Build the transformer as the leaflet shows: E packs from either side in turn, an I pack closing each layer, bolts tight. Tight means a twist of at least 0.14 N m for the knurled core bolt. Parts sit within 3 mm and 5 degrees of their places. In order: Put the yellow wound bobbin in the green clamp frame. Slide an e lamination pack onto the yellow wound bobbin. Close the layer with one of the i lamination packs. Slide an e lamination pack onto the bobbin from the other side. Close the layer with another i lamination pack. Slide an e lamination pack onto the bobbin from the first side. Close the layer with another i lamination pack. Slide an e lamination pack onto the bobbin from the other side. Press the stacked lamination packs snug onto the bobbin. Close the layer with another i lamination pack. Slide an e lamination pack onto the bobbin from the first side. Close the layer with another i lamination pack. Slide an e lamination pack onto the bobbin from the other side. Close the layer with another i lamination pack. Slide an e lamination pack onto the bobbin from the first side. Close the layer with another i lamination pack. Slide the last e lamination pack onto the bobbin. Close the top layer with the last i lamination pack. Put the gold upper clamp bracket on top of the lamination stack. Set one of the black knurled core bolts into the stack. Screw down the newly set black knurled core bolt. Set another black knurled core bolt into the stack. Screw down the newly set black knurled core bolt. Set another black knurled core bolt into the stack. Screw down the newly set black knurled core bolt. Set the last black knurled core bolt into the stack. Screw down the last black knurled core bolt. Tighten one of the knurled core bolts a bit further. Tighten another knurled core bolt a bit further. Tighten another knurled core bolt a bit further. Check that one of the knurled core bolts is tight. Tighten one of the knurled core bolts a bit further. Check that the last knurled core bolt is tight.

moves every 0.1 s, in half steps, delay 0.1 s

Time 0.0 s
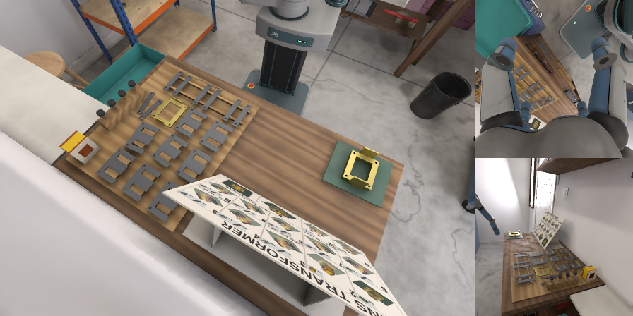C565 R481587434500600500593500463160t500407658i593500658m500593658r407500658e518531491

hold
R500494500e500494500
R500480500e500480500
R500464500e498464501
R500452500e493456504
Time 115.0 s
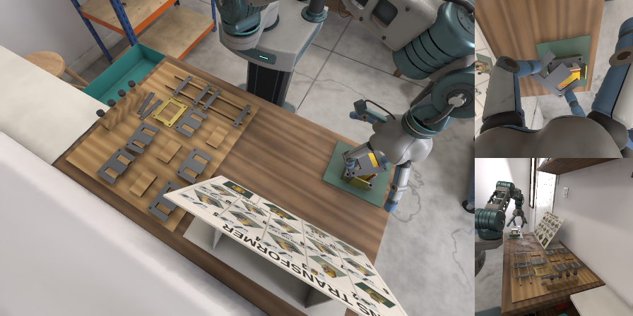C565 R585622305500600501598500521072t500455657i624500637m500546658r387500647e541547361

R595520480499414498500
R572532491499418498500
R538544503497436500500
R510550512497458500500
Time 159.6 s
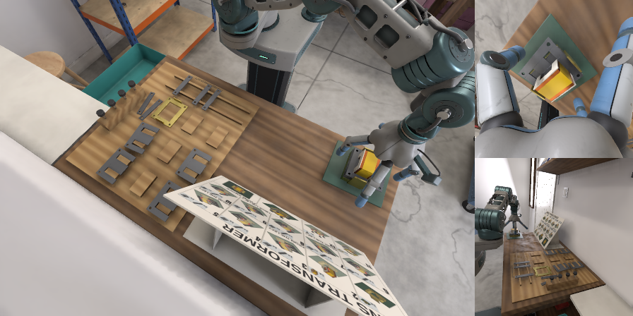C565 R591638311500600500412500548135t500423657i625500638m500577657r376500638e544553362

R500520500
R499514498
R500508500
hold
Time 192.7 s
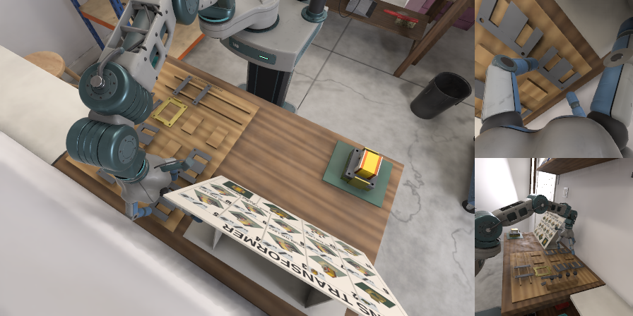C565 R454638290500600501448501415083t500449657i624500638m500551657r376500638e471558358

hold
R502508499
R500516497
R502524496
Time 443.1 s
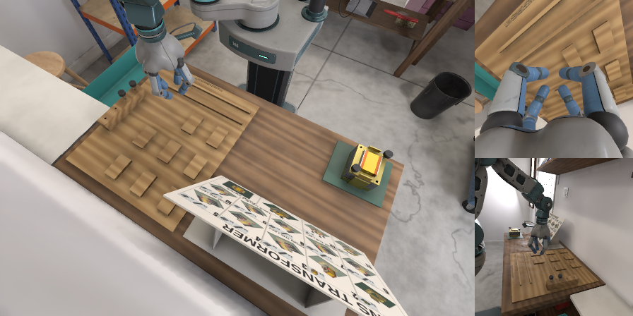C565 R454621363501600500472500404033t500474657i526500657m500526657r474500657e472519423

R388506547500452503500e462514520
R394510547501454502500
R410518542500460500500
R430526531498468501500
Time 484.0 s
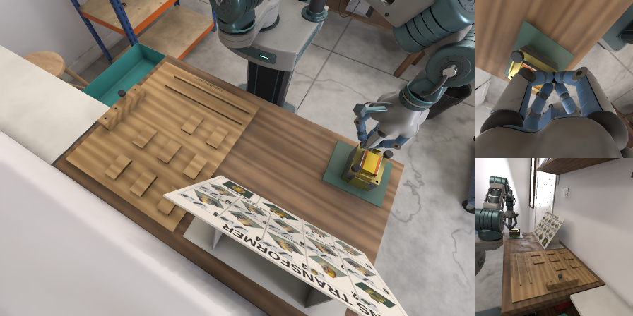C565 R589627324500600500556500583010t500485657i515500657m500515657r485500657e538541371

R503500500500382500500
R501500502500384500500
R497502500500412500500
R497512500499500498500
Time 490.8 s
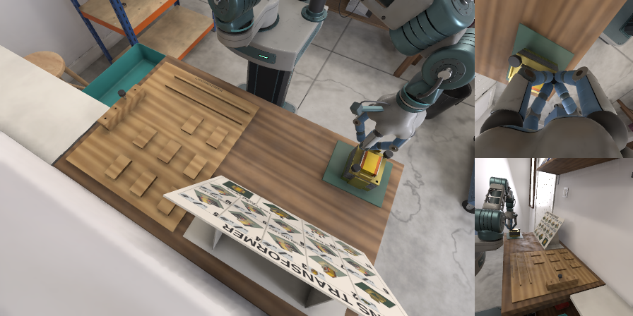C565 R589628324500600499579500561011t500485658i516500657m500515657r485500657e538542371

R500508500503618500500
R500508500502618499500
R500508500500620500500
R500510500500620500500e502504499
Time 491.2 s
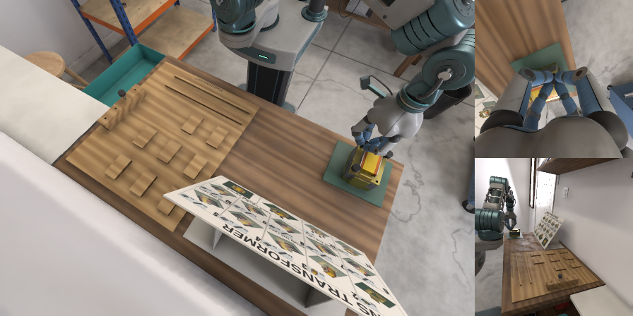C565 R589628324500600500598500479011t500485658i516500658m500515657r485500657e539540371

R500510500500618500500i498500500
R500508500500618500500
R500510500502620499500m500499500
R500510500502620499500t500501499
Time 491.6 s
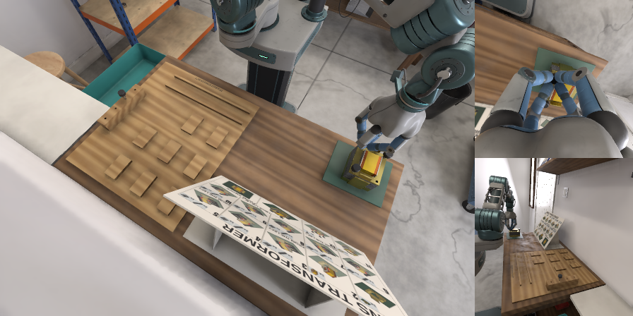C565 R589628324500600499546500411012t500485658i515500658m500516658r485500657e539540371

R499508498500618500500
R500510500501618502500
R500510500501620502500e500506500
R499508498500620500500r502500500
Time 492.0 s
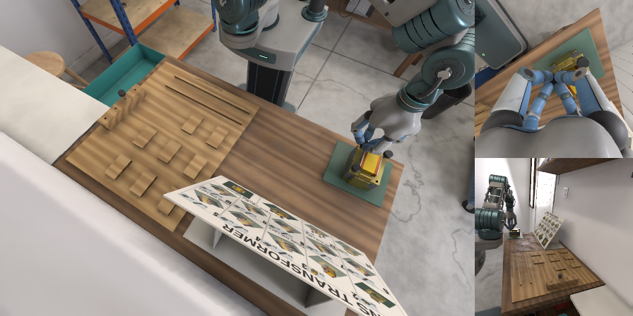C565 R589629324500600500461500408012t500485657i515500658m500515658r484500657e540539371

R497508500500618500500i499500499
R498510501500618500500
R499508498500618500500t500502500
R499500498500620500500m500498500
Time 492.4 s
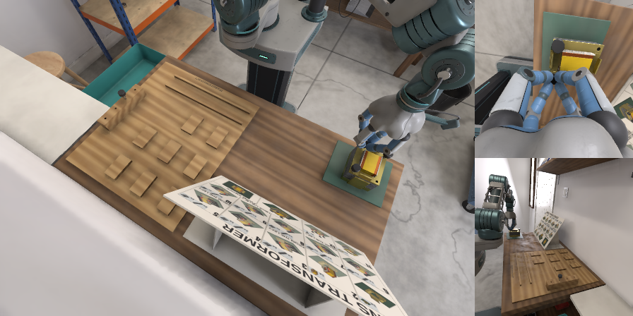C565 R589629324500600500404500472012t500485657i515500657m500515658r485500658e540538371

R499492498500612500500
R500492500500570500500
Rm500499499r502500499
R500500500500504500500t500499500i500500501m500501500r500500499
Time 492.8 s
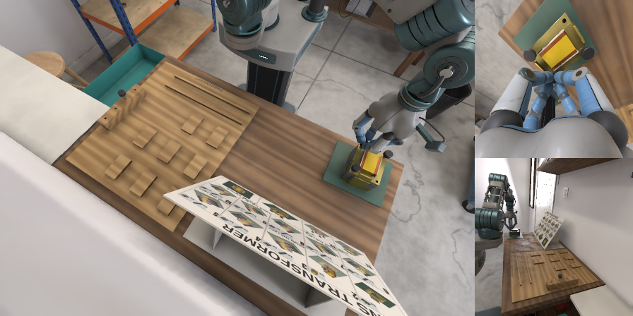C565 R589627324500600500410500544009t500486657i514500657m500514658r486500658e540537371

Rr499500500
Ri501500500
R500500500500492500500
R500498500500450500500
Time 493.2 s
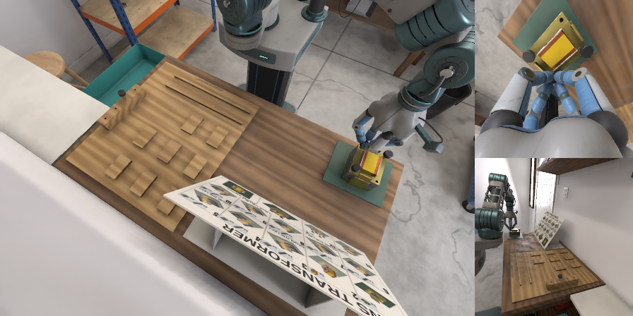C565 R589627324500600500411500545010t500485657i515500658m500514658r486500657e540537371

R500498500500406500500
R500498500500386500500e493512501
R500500500500384500500
R498500501500384500500
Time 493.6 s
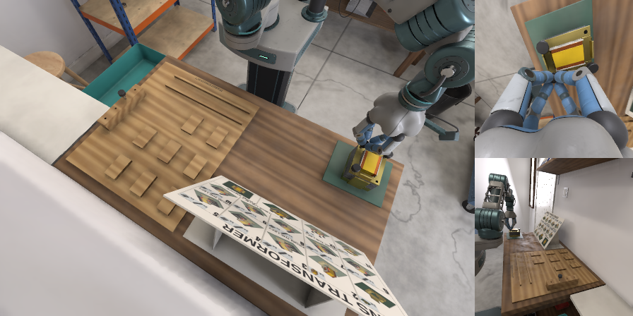C565 R589627324500600500401500489010t500485657i515500657m500515658r485500657e540538371

R500500500500382500500
R500500500500382500500
R500500500500382500500
R500500500500382500500
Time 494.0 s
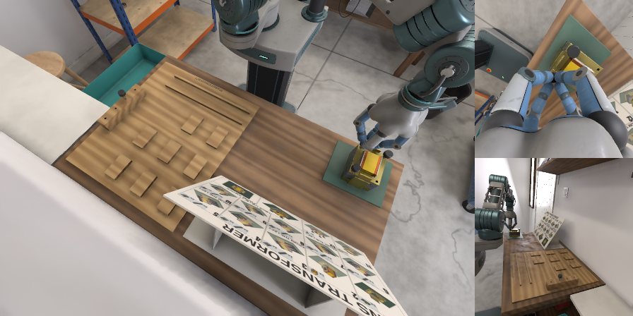C565 R589627324500600500445500417010t500485657i515500657m500515658r485500657e539539371

R500500500501384502500
R500500500501384502500
R501500502500382500500
R500500500500382500500e496510501
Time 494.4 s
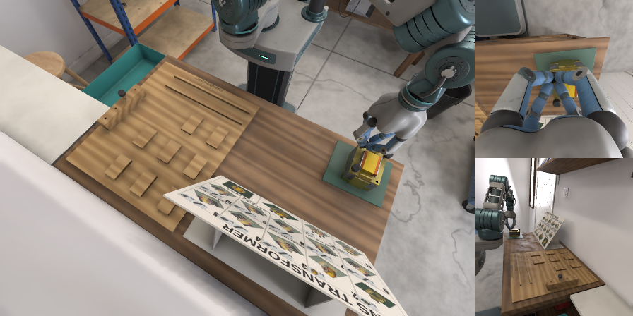C565 R589627323500600500529500404010t500485657i515500657m500515658r485500657e539539371

R500500500500382500500
R500500500500384500500
R500500500500384500500
R500500500500382500500
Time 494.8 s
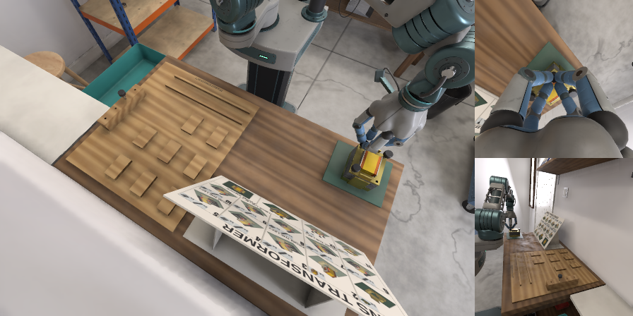C565 R589627324500600500592500462010t500485657i515500657m500515658r485500657e539540371

R498500501500382500500
R498500501500382500500
R500500500500384500500
R500500500500384500500e497506503
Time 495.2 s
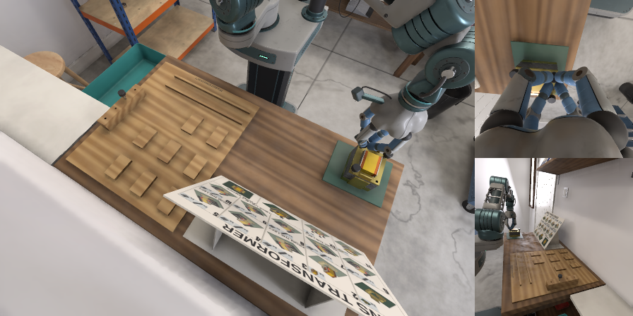C565 R589627324500600500588500547010t500485657i515500657m500515658r485500657e538541371

R500500500499382498500
R500498500499382498500
R500498500498382501500
R500500500498382501500
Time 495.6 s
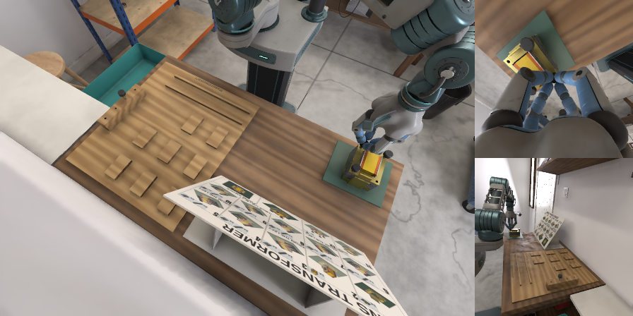C565 R589627324501600500520500598010t500485657i515500657m500515658r485500657e538541371

R500502500500400500500e497510500
R498510501500482500500
R498516501500568500500
R501512502500610500500
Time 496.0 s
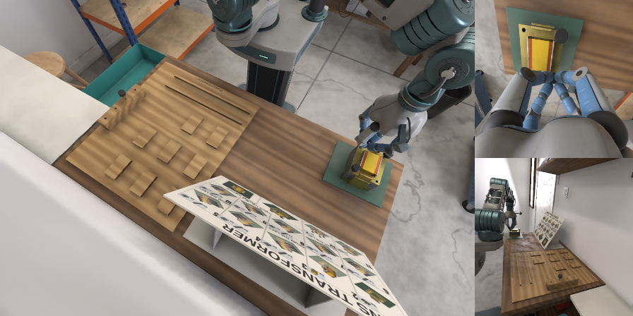C565 R589628324500600500464500593010t500485657i515500657m500515658r485500657e538543371

R500510500500618500500
R500508500500618500500
R500508500500620500500
R500510500500620500500
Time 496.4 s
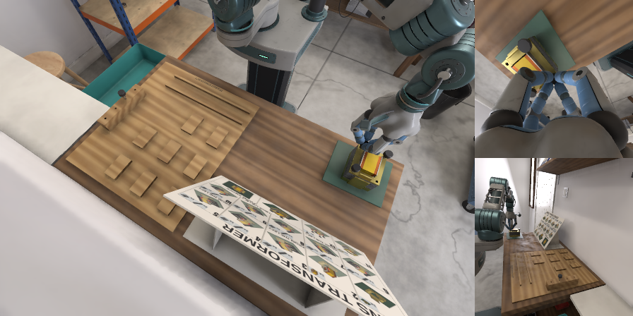C565 R589628324500600500545500590010t500485657i515500657m500515657r486500657e538542371

R500510500501618502500i499500501r499500501e503508497
R500508500503618500500
R499510498502620499500r498500501
R499510498500620500500
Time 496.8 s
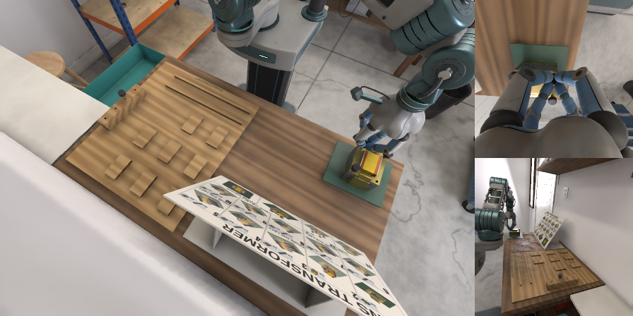C565 R589628324500600500597500523011t500485657i515500658m500515657r486500657e538542371

R500510500501618502500m500501500
R502510499501618502500
R499510498500620500500i500500499
R499510498500620500500
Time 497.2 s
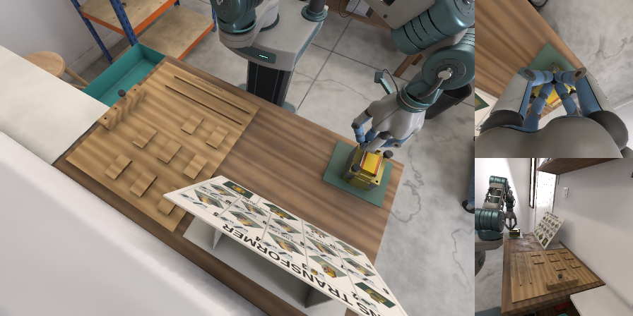C565 R589629324500600500579500439011t500485657i515500658m500515657r485500657e539540371

R499510498502618499500e499508496
R499510498502618499500
R499508498500620500500i499500500
R500508500500620500500
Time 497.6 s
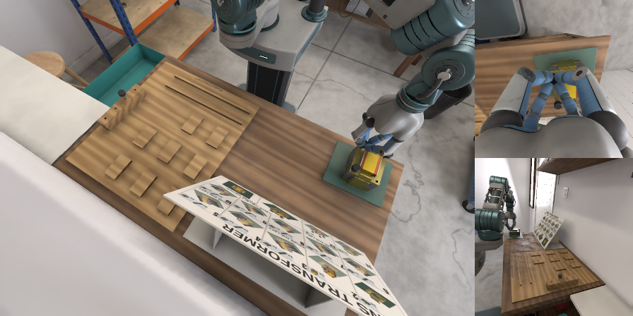C565 R589629324500600500504500400011t500485657i515500657m500515657r485500658e539540371

R499508498500618500500
R499508498500618500500
R500508500500620500500
R500508500500620500500m500499500r501500500
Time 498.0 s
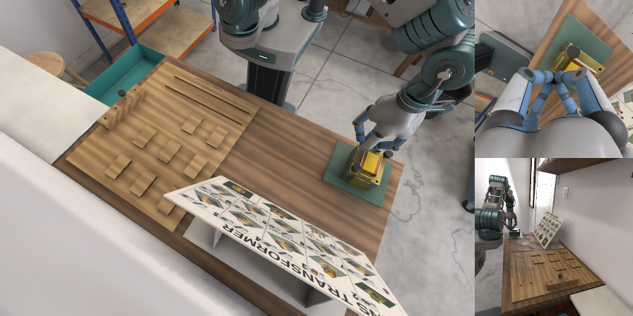C565 R589629324500600500425500433011t500485657i515500657m500516657r484500658e540539371

R499508498500618500500e502502499
R500500500500618500500e498500501
R500492500500612500500
R500492500500570500500m500499500
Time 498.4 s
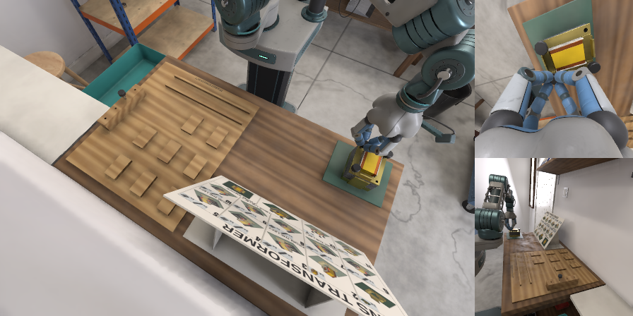C565 R589628324500600500401500515012t500485658i515500658m500516658r484500658e540538371

R500494500500526500500
hold
R500500500
R500500500t500494500i506500500m500506500r494500500
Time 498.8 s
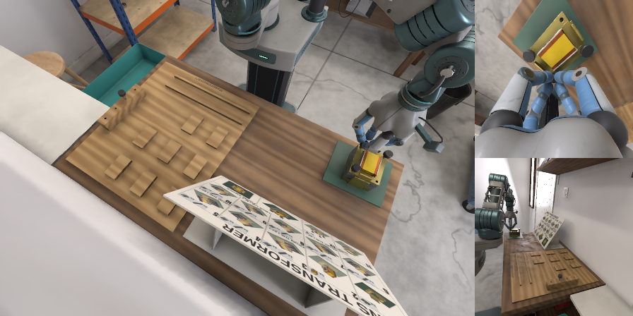C565 R589627324500600500411500546011t500485657i514500657m500515658r485500658e540537371

R500492500t500489500i512500500m500511500r489500500
R496480501500498500500i511500500
R481470505500492500500
R461464509500486500500
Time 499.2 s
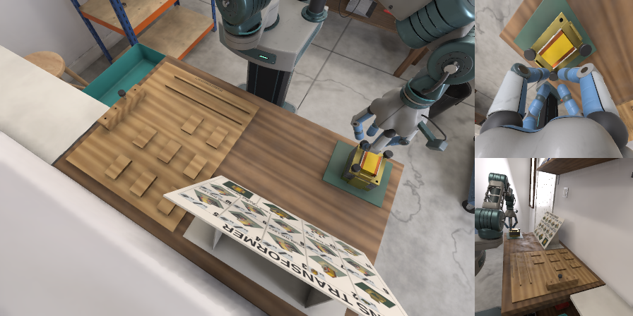C565 R588625324500600500410500544030t500475657i524500657m500524658r476500658e539536371

R431468517500476500500
R406476524500466500500
R390486530500460500500
R386494531501456502500
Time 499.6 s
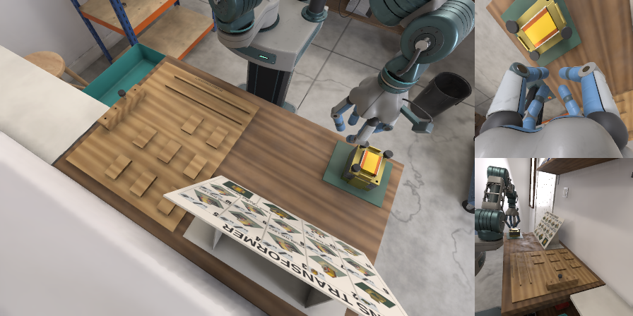C565 R572619328500600499403501525032t500474657i526500657m500526658r474500658e528530377

R384500532503456500500
R383502530503456500500
R383502530501456502500
R384502532501458502500
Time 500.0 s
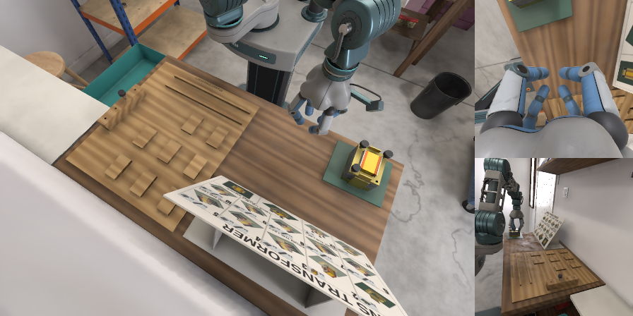C565 R546618335500600500400500492032t500474657i526500657m500526658r474500658e510524387

R386502531501458502500
R384502532501456502500
R384502532501456502500
R385500529500458500500
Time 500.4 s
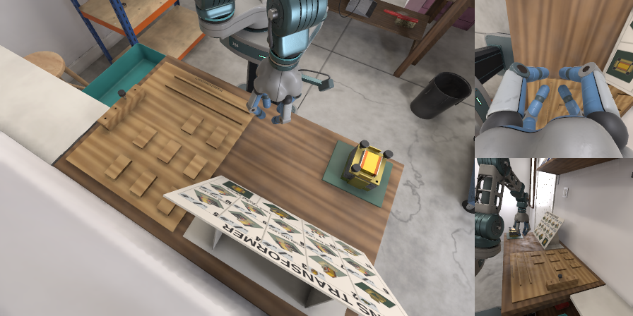C565 R521619342500600500408500460032t500474657i526500657m500526658r474500658e496520398

R383500528500458500500
R383500530501456502500
R383500530501456502500
R385502529501456502500
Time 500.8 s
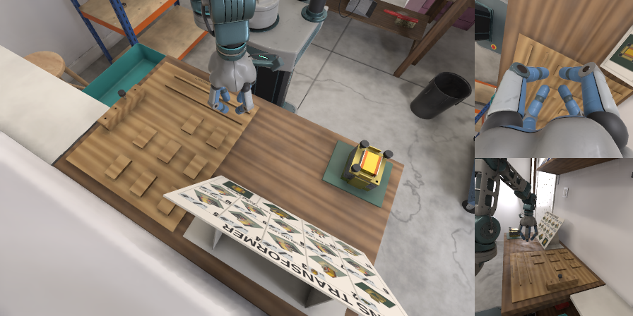C565 R496619348500600500426500433032t500474657i526500657m500526658r474500658e485519409

R383504530501456502500
R382506529501456502500e464506529
R383504530501456502500
R384504532500458500500
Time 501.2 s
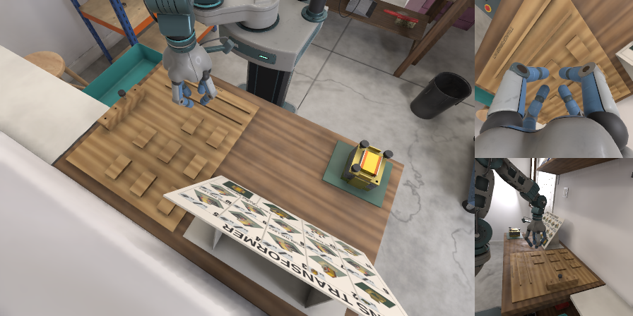C565 R471620354500600500452500412032t500474657i526500657m500526658r474500658e478519416

R386502528498458501500
R385502529500456503500
R384502532501456502500
R386502531500456500500
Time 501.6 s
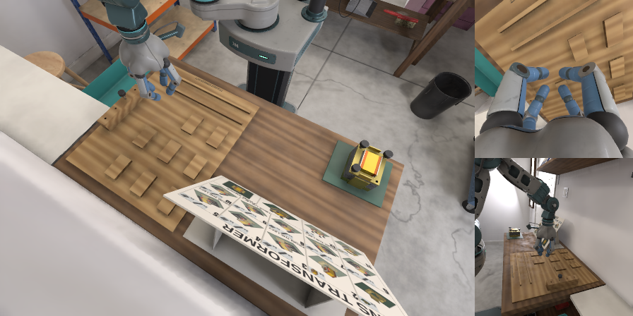C565 R445620361500600500482500402032t500474657i526500657m500526658r474500658e470521420

R387506529498458501500
R392510528500460503500
R411518523500466503500
R431526517500474503500
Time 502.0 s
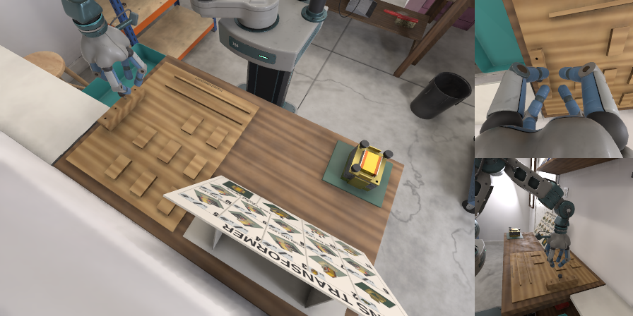C565 R420623368501600500515500401032t500474657i526500657m500526658r474500658e458525419

R458524511500484503500
R478518505500492500500
R493510501500496500500
hold
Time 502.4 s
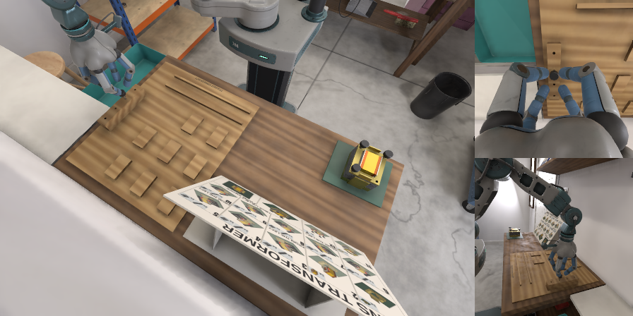C565 R413627370501600500523500403032t500474657i526500657m500526658r474500658e454527418

hold
hold
hold
R502508499
R502516499
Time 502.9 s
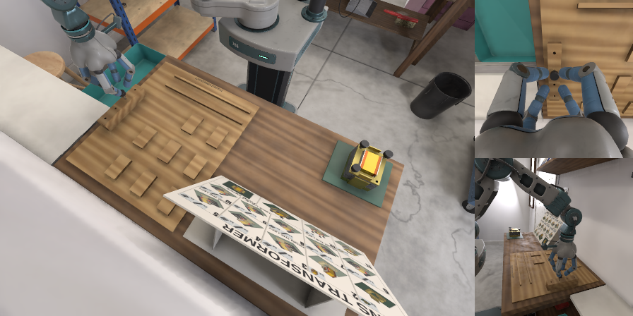C565 R413627370500600500524500403032t500474657i526500657m500526658r474500658e454527418

R502524499
R502528499
R502524499
R500514500
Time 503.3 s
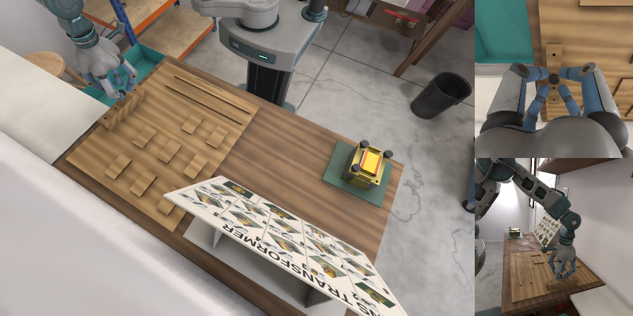C565 R414632369500600500524500403032t500474657i526500657m500526658r474500658e453529416

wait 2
R500500500
hold
Rt500505500i495500500m500495500r506500500
hold
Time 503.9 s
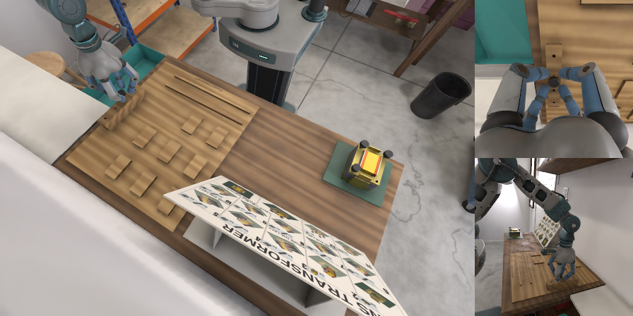C565 R414634369500600500524500403032t500474657i526500657m500526658r474500658e453529416

Rt500505500m500495500r506500500
Rt500505500i495500500m500495500r506500500
Rt500505500i495500500m500495500r506500500
Rt500505500i495500500m500495500r506500500
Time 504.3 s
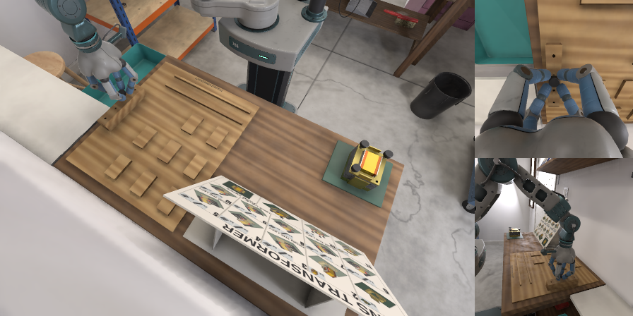C565 R414634369500600500524500403021t500480658i521500657m500520658r481500658e453529416

Rt500503498i496500498m500495497r505500497
Rt500508495i487500493m500486492r514500492
Rt500514491i479500487m500478486r522500486
Rt500515491i477500486m500476486r524500485
Rt500515492i478500487
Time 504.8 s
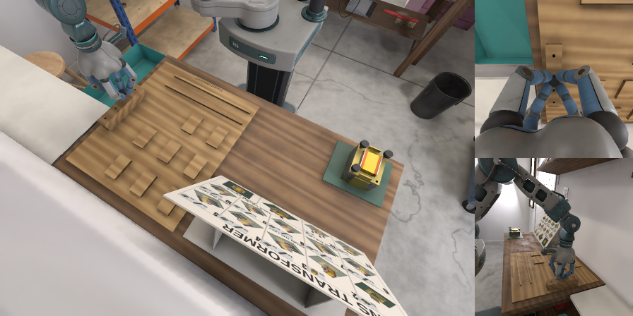C565 R414634369500600500524500403016t500483657i518500657m500518657r483500657e453529416

Rt500514493m500477487r523500486
hold
R500498500
R500492500
R500484500
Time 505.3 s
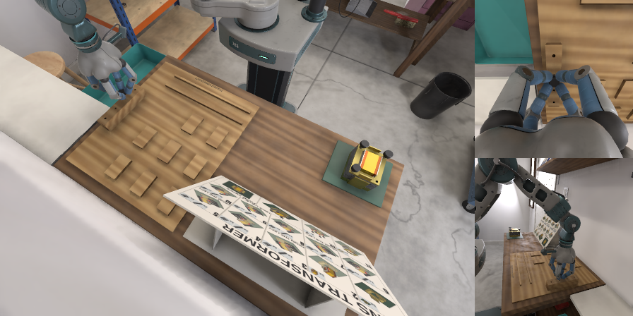C565 R414633369500600500524500403015t500483656i518500657m500517657r484500657e453529416

R500466500e508494517
R503450497500498500500
R518442493500490500500
R537446483500478500500
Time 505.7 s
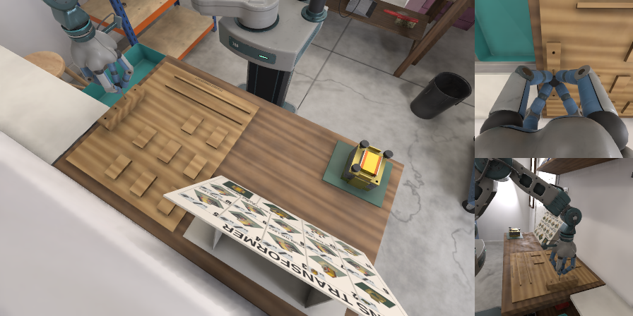C565 R414625369500600500525500403015t500483656i518500657m500517657r484500657e454528419

R570458472500462500500
R595470464500450500500
R610480457502444499500
R613488455502440499500
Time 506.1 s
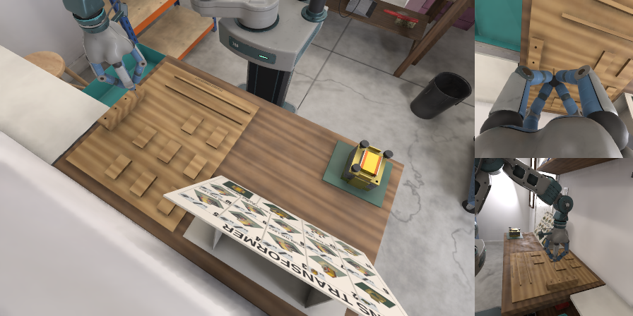C565 R431617363500600499553500415015t500483656i518500657m500517657r484500657e463523420

R613494455500438500500
R611496456500440500500
R611496456502440499500
R613494455502438499500
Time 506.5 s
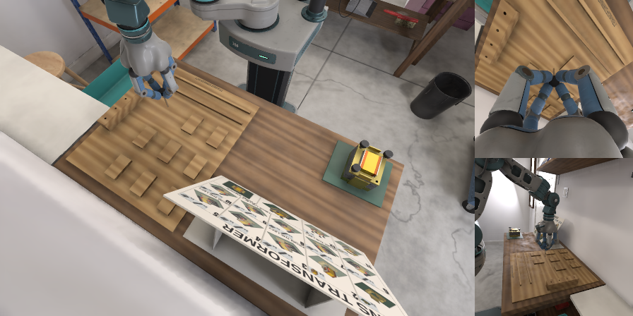C565 R458615352499600500588501453015t500483656i518500657m500517657r484500657e473521416

R614490457499440498500
R614488457499440498500
R611488456500440500500
R610490455500440500500
